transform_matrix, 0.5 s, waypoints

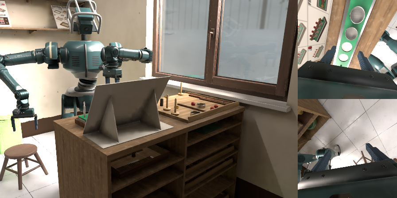R 281 -381 683, 0 0 -100, 0 -100 0, 110. L 513 118 948, 1 0 -100, -87 -49 -1, 68. Base. Camera 1867 -84 1244, -93 28 -25, 29 96 2
right matrix: 1.000 0.000 0.000 0.281 0.000 -1.000 0.000 -0.381 0.000 0.000 -1.000 0.683; gripper: 0.110
left matrix: 0.493 -0.870 0.011 0.513 -0.870 -0.493 -0.002 0.118 0.007 -0.008 -1.000 0.948; gripper: 0.068
base: 0.000 0.000 0.000

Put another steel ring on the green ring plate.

right matrix: 1.000 -0.001 0.000 0.281 -0.001 -1.000 0.000 -0.380 0.000 0.000 -1.000 0.683
left matrix: 0.828 -0.560 0.003 0.460 -0.560 -0.828 -0.004 0.311 0.004 0.002 -1.000 0.957
